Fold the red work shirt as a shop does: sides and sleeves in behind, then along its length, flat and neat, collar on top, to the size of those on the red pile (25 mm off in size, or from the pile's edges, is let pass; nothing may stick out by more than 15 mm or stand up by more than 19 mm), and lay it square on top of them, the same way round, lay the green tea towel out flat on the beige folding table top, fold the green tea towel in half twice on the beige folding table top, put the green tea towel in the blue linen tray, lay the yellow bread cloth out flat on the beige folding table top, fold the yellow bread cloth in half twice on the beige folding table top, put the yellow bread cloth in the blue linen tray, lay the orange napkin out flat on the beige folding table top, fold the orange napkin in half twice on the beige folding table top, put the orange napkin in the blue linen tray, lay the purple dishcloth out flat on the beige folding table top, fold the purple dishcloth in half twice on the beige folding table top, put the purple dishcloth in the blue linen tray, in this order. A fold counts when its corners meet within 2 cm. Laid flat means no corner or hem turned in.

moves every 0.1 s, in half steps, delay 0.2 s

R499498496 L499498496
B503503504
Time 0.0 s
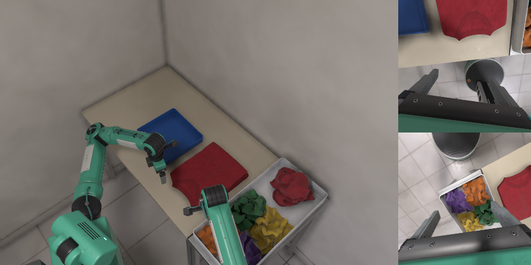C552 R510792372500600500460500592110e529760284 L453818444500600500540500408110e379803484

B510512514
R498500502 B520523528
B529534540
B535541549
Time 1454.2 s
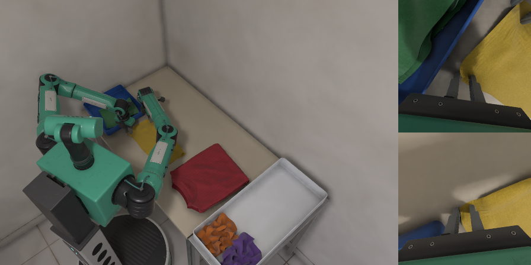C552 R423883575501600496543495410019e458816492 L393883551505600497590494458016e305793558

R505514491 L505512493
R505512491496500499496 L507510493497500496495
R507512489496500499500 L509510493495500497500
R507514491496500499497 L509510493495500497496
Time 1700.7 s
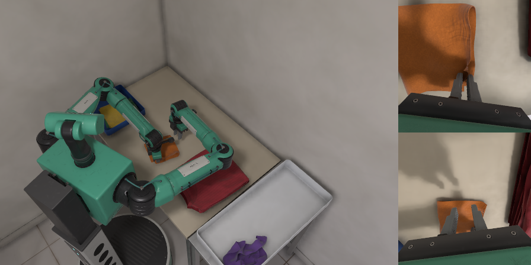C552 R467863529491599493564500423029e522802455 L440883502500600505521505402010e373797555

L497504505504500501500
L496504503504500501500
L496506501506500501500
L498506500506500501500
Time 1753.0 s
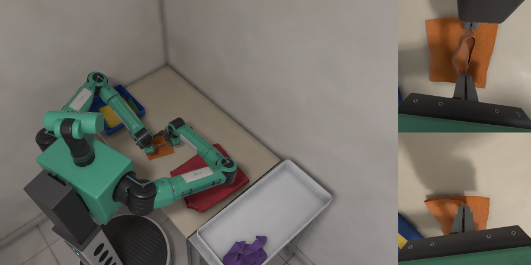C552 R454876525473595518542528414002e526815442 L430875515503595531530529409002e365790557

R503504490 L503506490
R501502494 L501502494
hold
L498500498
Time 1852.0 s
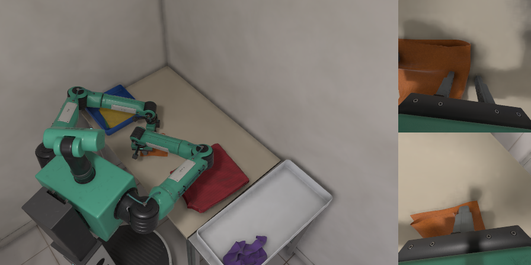C552 R422882512501599516400500507000e501812459 L430883546500600498509502600045e341802544

R496498499501500494500
R495498497501500494500
R495498497501500492500
R494498497501500492500
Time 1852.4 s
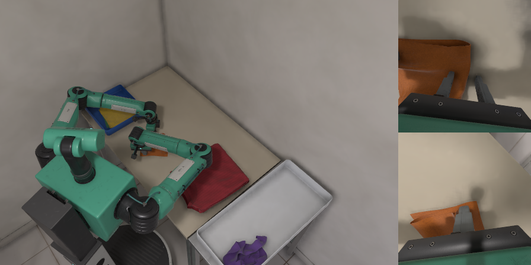C552 R421882512504599516400503507000e499811460 L430883546500600498509502600045e341802544

R492498499501500494500
R494498499499500496500
R495498497
R495498497
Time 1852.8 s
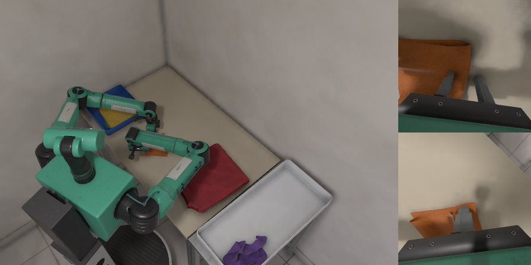C552 R419882512510598516401509507000e496810463 L430883546500600498509502600045e341802544

R494498499
R494498499
R494498499
R494500497
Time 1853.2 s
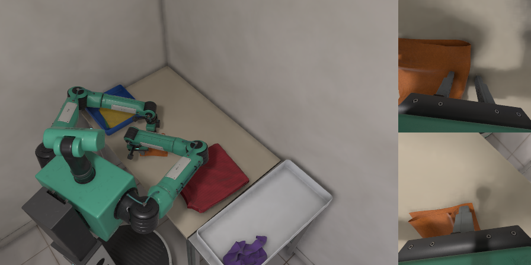C552 R418882512510598516401509507000e495810463 L430883546500600498509502600045e341802544

R494498497
R494498499
R496498499
hold
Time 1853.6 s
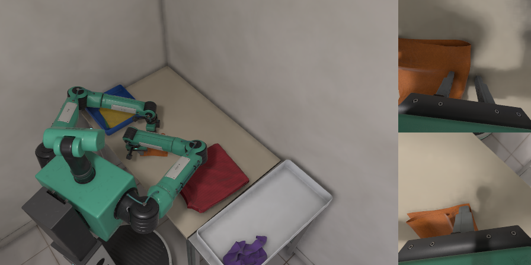C552 R416882512510598516401509507000e494810464 L430883546500600498509502600045e341802544

hold
R500498498
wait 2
R500496498
R500494498
R502492498
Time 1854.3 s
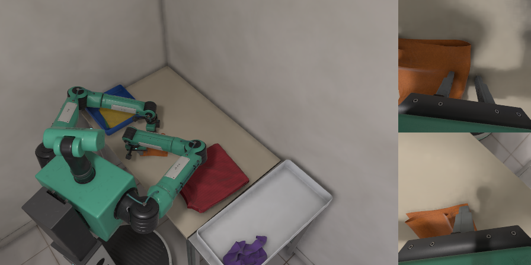C552 R416882512510598516401509507000e493810464 L430883546500600498509502600045e341802544

R502488498
R506488499
R508488501
R512492500
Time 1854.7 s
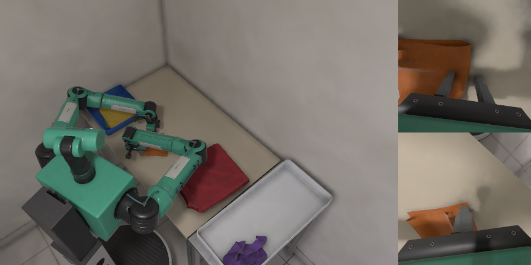C552 R416880512510598516401509507000e494809464 L430883546500600498509502600045e341802544

R512494502
R514496502
R517496504
R519496504
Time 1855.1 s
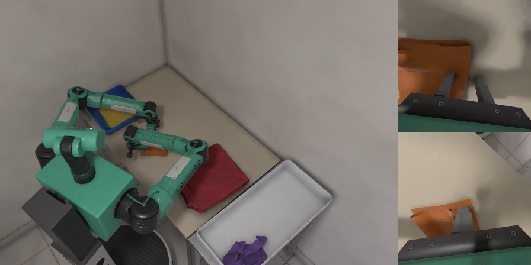C552 R418879513510598516401509507000e495808464 L430883546500600498509502600045e341802544

R519496504
R517498504
R513500504
R510502503
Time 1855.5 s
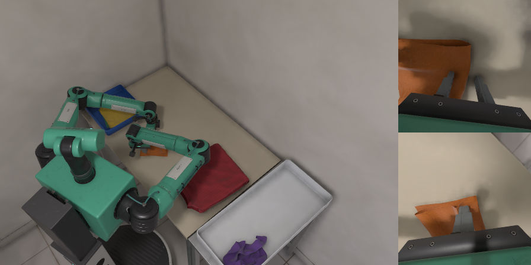C552 R422878514510598516401509507000e497807463 L430883546500600498509502600045e341802544

R508504501
R506508499
R502508498
R500506498
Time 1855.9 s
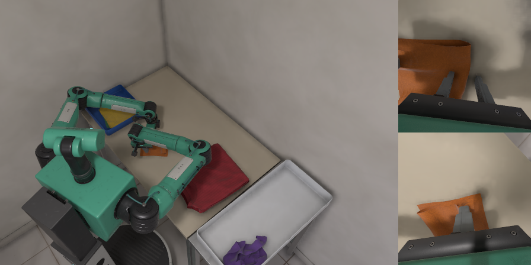C552 R424879515510598516401509507000e498808462 L430883546500600498509502600045e341802544

R500504498
hold
hold
hold
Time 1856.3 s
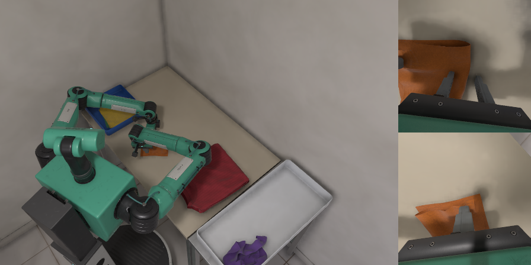C552 R424881515510598516401509507000e498808462 L430883546500600498509502600045e341802544

hold
R500500498
hold
R497502496
R497504496e496512499
R496504499
R496502499
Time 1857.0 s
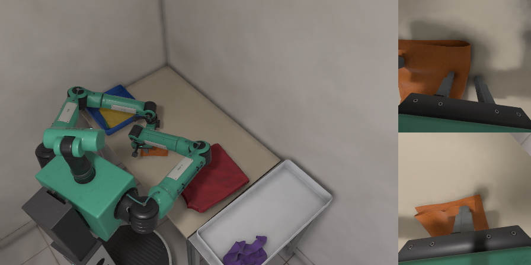C552 R424881515510598516401509507000e498808462 L430883546500600498509502600045e341802544

R496502499
R496500499
R496500499
R495500497
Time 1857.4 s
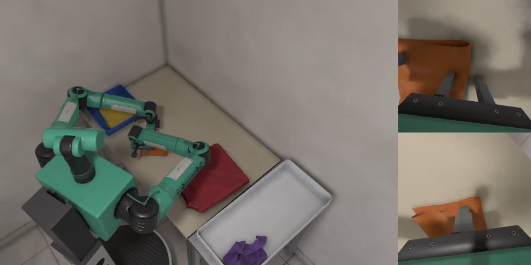C552 R423882515510598516401509507000e497810462 L430883546500600498509502600045e341802544

R495500497
R494500497
R494500499
R494500499
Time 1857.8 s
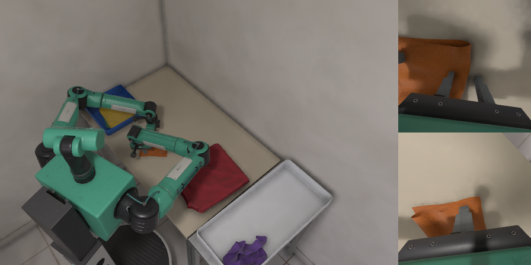C552 R421882514510598516401509507000e496810463 L430883546500600498509502600045e341802544

R494500499
R494500497
R495500497
R498500498
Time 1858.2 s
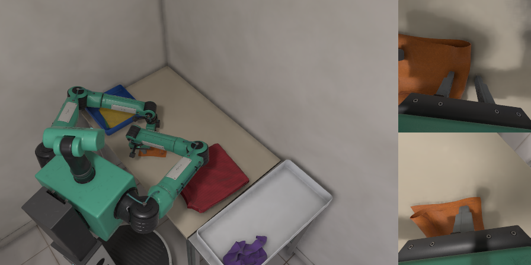C552 R420882515510598516401509507000e495810463 L430883546500600498509502600045e341802544

hold
R500500498
hold
R500500498
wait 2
R500496498
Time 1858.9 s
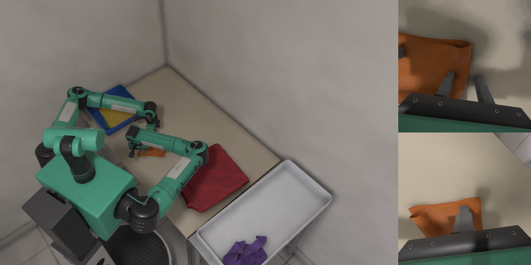C552 R419882515510598516401509507000e495810463 L430883546500600498509502600045e341802544

R500492498
R501486496
R503480495500500500514
R507474493500500502511
R509470489501500504511
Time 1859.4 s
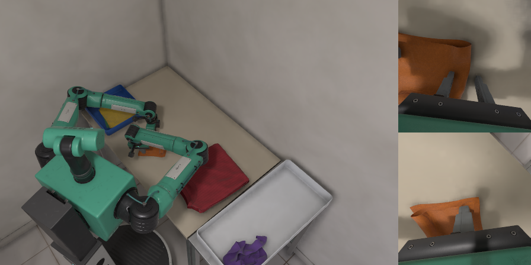C552 R419880514510598516401509507000e495810463 L430883546500600498509502600045e341802544

R510468486501500506500
R512468486501500506516
R512470484499500506500
R512472484499500506507
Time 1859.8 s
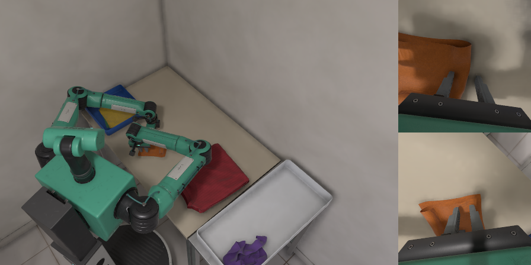C552 R421874512507598516400506507030e498807462 L430883546500600498509502600045e341802544

R512474486499500506500
R510478486501500504500
R507484491
R503490494500500502500
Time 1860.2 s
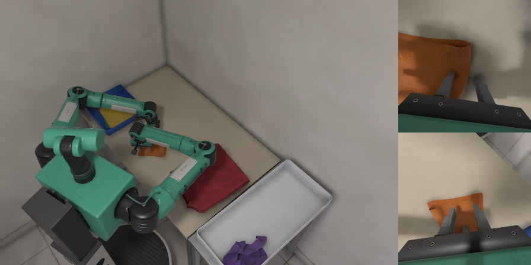C552 R424869510502599516400501507037e504805459 L430883546500600498509502600045e341802544

hold
R502498498500500502505
hold
hold
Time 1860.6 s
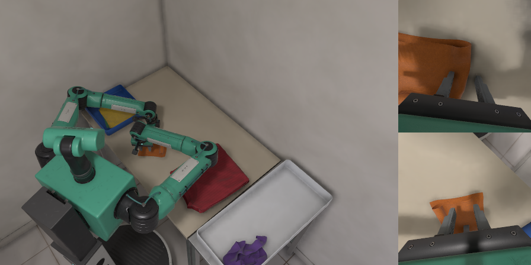C552 R424867509501599516400500507037e505804458 L430883546500600498509502600045e341802544

R500500498500500500497
hold
hold
hold
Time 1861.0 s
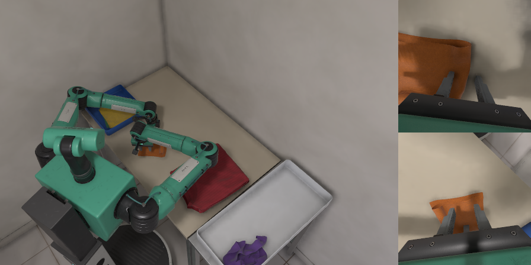C552 R424867509501599516400500507039e506804458 L430883546500600498509502600045e341802544

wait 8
R503496494
R506492487
R511484478
R514478472
R521472463
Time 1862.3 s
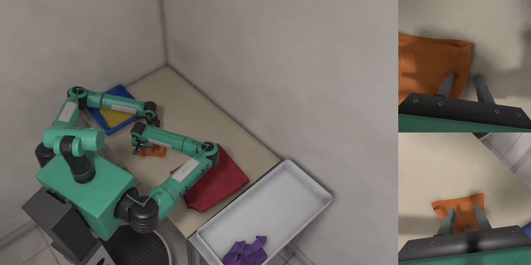C552 R425866507501599516400500507039e506804457 L430883546500600498509502600045e341802544

R526468456
R530468454502498500500
R532468453504494499500
R534470455506488499500
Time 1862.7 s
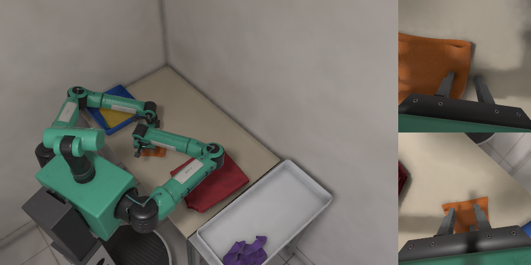C552 R429860500501599516400500507039e512800453 L430883546500600498509502600045e341802544

R535472457508484499500
R531478463508484499500
R528482470506486501500
R520488481504490501500
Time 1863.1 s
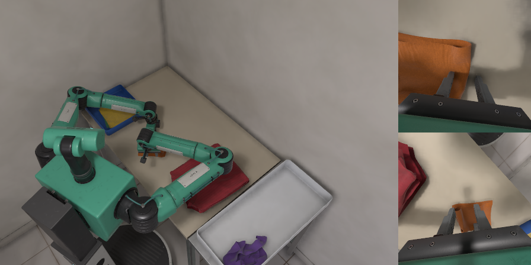C552 R437854490499597522400500496039e523796442 L430883546500600498509502600045e341802544

R513492488
R505496493
hold
hold
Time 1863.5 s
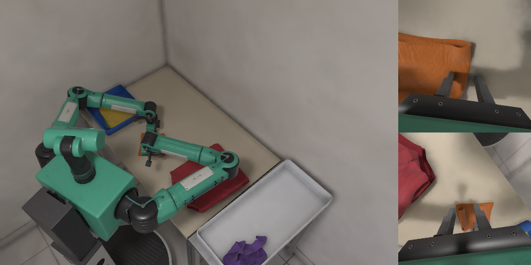C552 R440852487498597524400500492039e526795438 L430883546500600498509502600045e341802544

L500506498500498500496
L499506496498498500500
L499508494498500498497
L499510494498500498500
L499510494498500500497
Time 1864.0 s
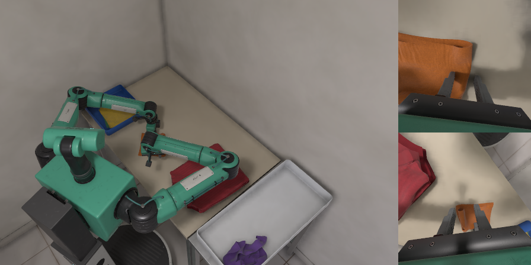C552 R440852487498597524400500492039e527795438 L430883546499600497508503600039e341802544

L499510494
L499510494500500500497
L499510492
L497510494500500500496
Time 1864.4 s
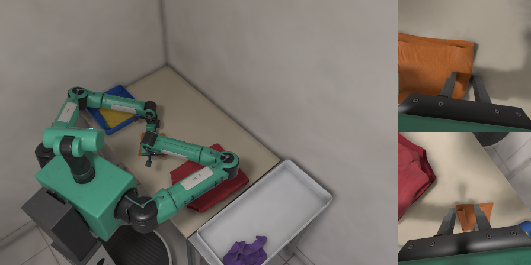C552 R440852487498597524400500492039e527795438 L430883545500600495508505600033e341803544

L497510492
L497510494500498500497
L497510492
L499510492500500500497
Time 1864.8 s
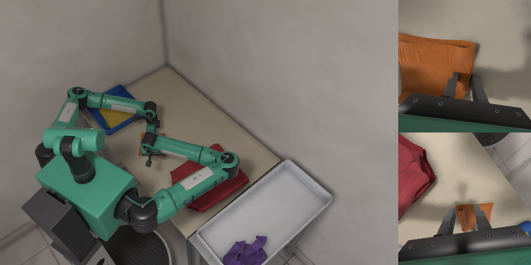C552 R440852487498597524400500492039e527795438 L430883544500600495508505600027e341803544

hold
L499510494498500500495
L497510492
hold
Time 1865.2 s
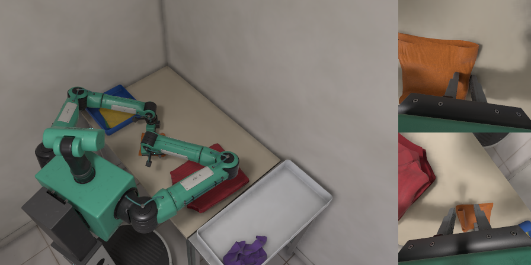C552 R440852487498597524400500492039e527795438 L430883544500600494508506600021e341803544

L497510492
hold
hold
L497510496
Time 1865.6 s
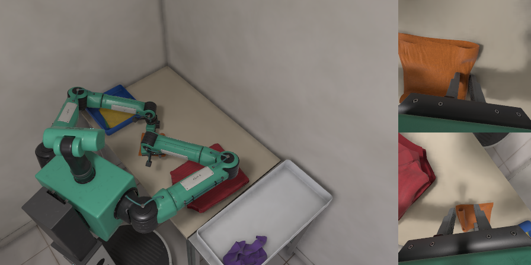C552 R440852487498597524400500492039e527795438 L430883543500600494508506599021e341803544

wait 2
L497510496498500500497
L497508494
L497508492498502500494
L497506492498502500500
L497506492498500500495
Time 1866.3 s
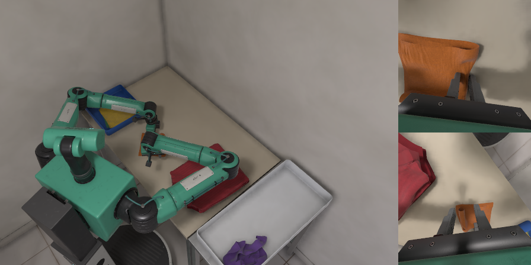C552 R440852487498597524400500492039e527795438 L430883543500600493508507599016e341803544

L499506492
L499506490498500500494
hold
L497508492500500500494
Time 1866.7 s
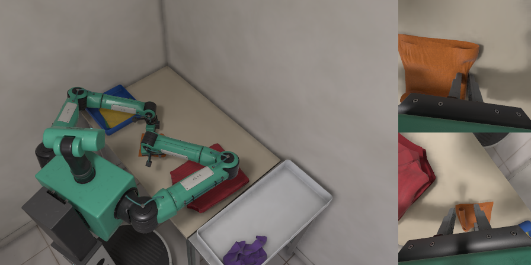C552 R440852487498597524400500492039e527795438 L430883542499600492509508599012e341803544

L497508492
L497510492500500500495
L497508494500500500495
L497510494
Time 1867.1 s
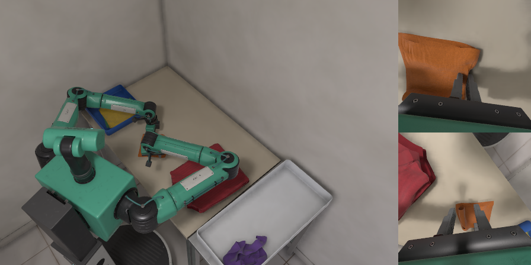C552 R440852487498597524400500492039e527795438 L430882542500600491509509599009e340803544

L497510496
hold
hold
L497512496
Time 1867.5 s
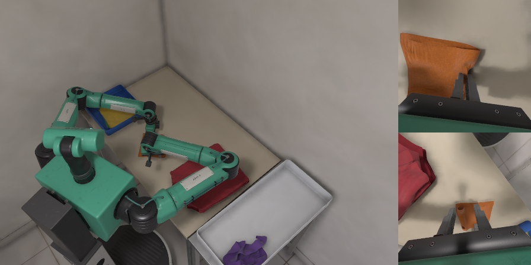C552 R440852487498597524400500492039e527795438 L430881541500600491509509599006e340803544

L497508496
L498504498
L498504498
L498504500
L498504500
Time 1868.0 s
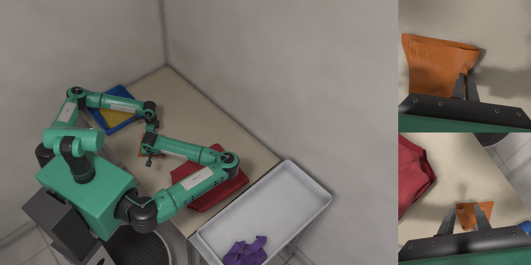C552 R440852487498597524400500492039e527795438 L430880541500600491509509599005e340802544

L500498498500500500500
hold
hold
hold
L500496498502500500500
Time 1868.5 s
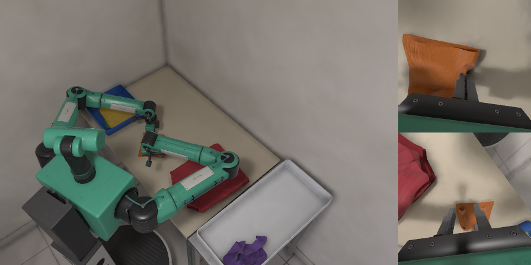C552 R440852487498597524400500492039e527795438 L430880541500600491509509599003e340802544

L500492498504500499500
L499486496508500499500
L499480492512500500500
L499474490512500500500
L500470488510500499500
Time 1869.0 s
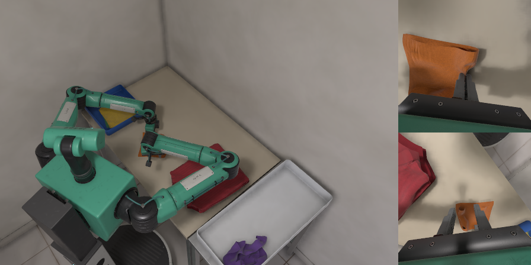C552 R440852487498597524400500492039e527795438 L430879541500600495509505599003e339801544

L498468488
L498468488
L498468488
L498470486
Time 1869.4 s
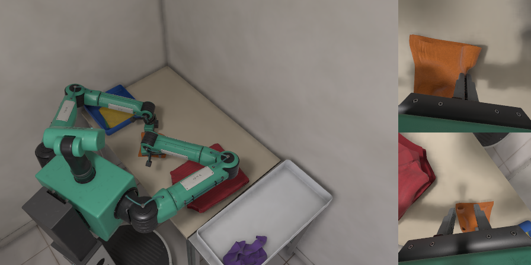C552 R440852487498597524400500492039e527795438 L430874539500600500509500600003e339798544

L498474486
L498478488
L499482492
L499488494
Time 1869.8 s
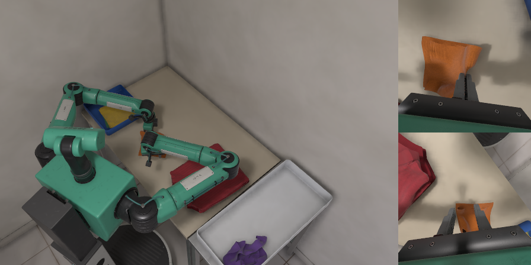C552 R440852487498597524400500492039e527795438 L429867536500600500509500600003e338795544

hold
hold
hold
hold
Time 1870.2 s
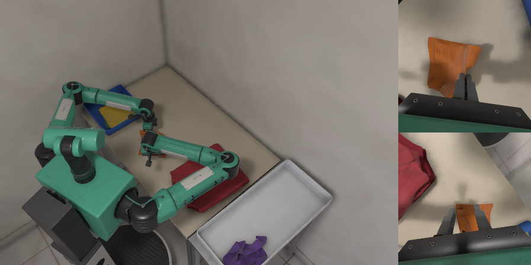C552 R440852487498597524400500492039e527795438 L429865536500600500509500600003e338794544

hold
R499498496502500500503 L499496496
R499498492504500499513 L499492494
R500498486508500501500 L501484490
R502498482510500501513 L500478484
R501498478514500500500 L499472480
R500498474516500502509 L497470478
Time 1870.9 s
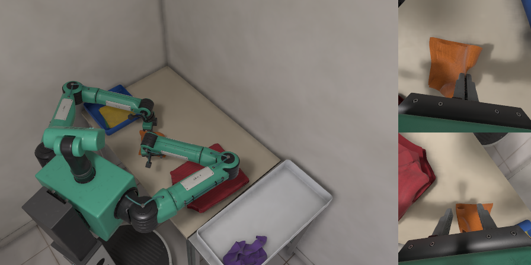C552 R440852486498596527400500492052e527795437 L429864535500600500509500600003e338794544

R500500474516498502500 L497468478
R499498476514500502508 L499468478
R499500476514500500500 L499468480
R497500478514500500505 L497468480
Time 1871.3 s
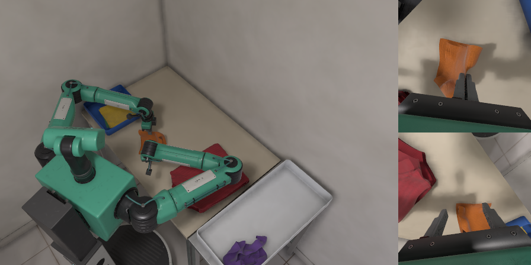C552 R441852482497593537400500492074e530797432 L429858531501600500509500600003e338791545

R498500482514500500500 L498470482
R498498484512500502500 L498474484
R498498486508500501500 L498482488
L499488492
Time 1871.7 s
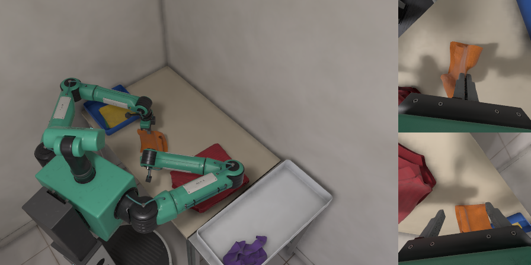C552 R440852477496589546400500492087e532799429 L429852527501600500509500600003e338788545

R497500496502500500500
R498500498502500500505
R500498498500500500500
R500498498500500500497
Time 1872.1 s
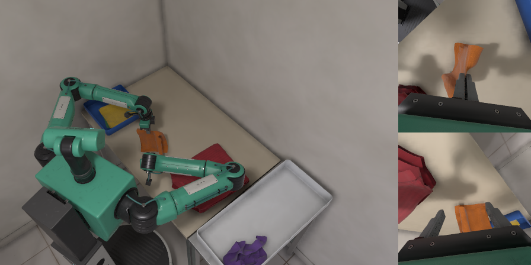C552 R440852476496587550400500492087e532801428 L429850526500600500509500600003e338787545

hold
hold
hold
L495490497500502500500
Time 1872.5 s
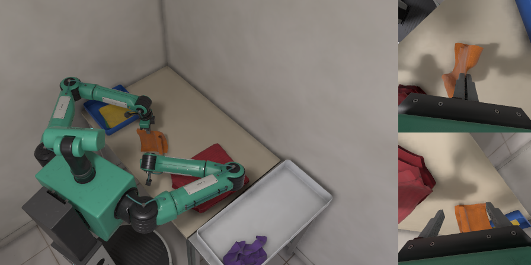C552 R440852476496586550400500492090e532801428 L429850526500600500509500600003e338787545

L493482495500504500500
L487470496500508500500
L481462496500512500500e486476498
L472458502500516500500
L463458509500520500500
